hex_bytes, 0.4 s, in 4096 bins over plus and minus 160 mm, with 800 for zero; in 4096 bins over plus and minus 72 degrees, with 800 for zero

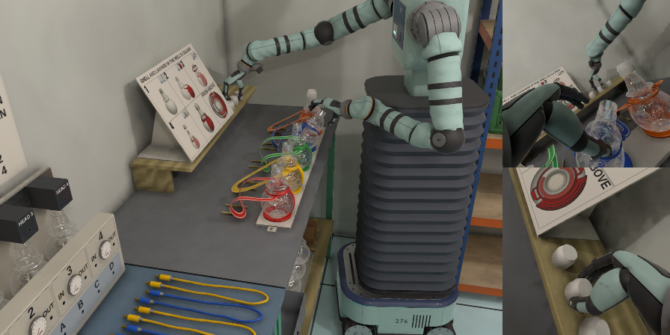R -101 673 1872, 0 100 0, -97 0 -25, 28, tips 13 18 104, 20 58 105, 5 59 105. L 217 660 1622, -38 76 53, 72 60 -35, 70, tips 13 2 104, 20 -81 106, 5 -81 105. Base. Camera 1596, -2 47 88, 100 5 0

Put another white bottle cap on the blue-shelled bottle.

800800800800800800D628008008008008008008008008007FA7FD988800800800210800800800800800800800800800800800800
